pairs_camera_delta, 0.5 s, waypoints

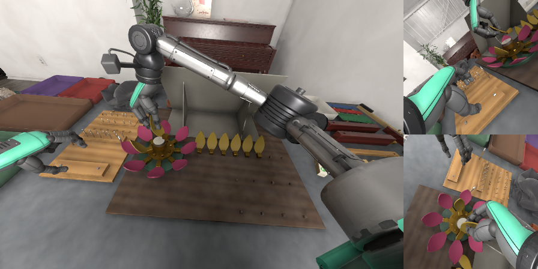R -142 -25 414, 34 81 47, -87 9 48, 0, tips 13 40 123, 22 53 125, 5 53 125, -10 43 56, -22 42 51. L -367 61 379, 10 37 92, -36 88 -31, 58, tips 15 -10 124, 24 -84 125, 6 -83 126, -10 -41 66, -21 -39 60. Base. Camera 429, 6 -71 -70

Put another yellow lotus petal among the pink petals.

R: position x=-63 y=-9 z=+16 rotation rx=+0.5 ry=-4.8 rz=-5.0 thumb thumb_x=+0 thumb_y=+31 thumb_z=-17 index index_x=-2 index_y=-15 index_z=-7 middle middle_x=+0 middle_y=-17 middle_z=-10 ring ring_x=+0 ring_y=+0 ring_z=+0 little little_x=+0 little_y=+0 little_z=+0 | L: position x=+0 y=+0 z=+0 grip=+1 thumb thumb_x=+0 thumb_y=+0 thumb_z=+0 index index_x=+0 index_y=-1 index_z=+0 middle middle_x=+0 middle_y=+0 middle_z=+0 ring ring_x=+0 ring_y=+0 ring_z=+0 little little_x=+0 little_y=-1 little_z=-1 | base forward=+0 left=+0 turn_left=+0.0
